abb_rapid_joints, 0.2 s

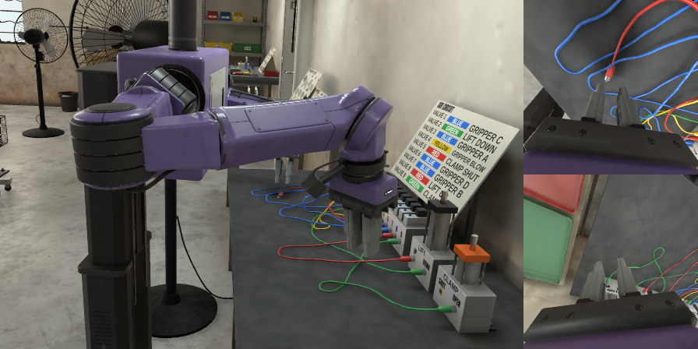R joints 143 91 41 122 -55 -100 18, 427 -360 213, 14 14 -98, -70 72 0, 23. L joints 114 121 48 127 -67 -97 -60, 279 408 62, -4 -27 -96, 99 -16 0, 23. Torso joints 830. Base. Camera 305 -1079 541, -6 95 -30, 100 8 5
T_ROB_R: MoveAbsJ [143.3,90.9,40.9,121.7,-55.1,-99.7,17.6], vmax, fine, tool0;
T_ROB_R: g_MoveTo 23.1;
T_ROB_L: MoveAbsJ [114.5,120.9,48.1,126.5,-66.5,-97.0,-60.5], vmax, fine, tool0;
T_ROB_L: g_MoveTo 23.0;
Set_torso [829.8];
Set_base [0.0,0.0,0.0];

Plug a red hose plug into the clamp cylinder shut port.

T_ROB_R: MoveAbsJ [143.7,90.8,41.3,121.7,-54.2,-100.6,18.0], vmax, fine, tool0;
T_ROB_L: MoveAbsJ [113.7,121.0,46.4,128.7,-68.2,-96.7,-63.8], vmax, fine, tool0;
Set_torso [824.8];
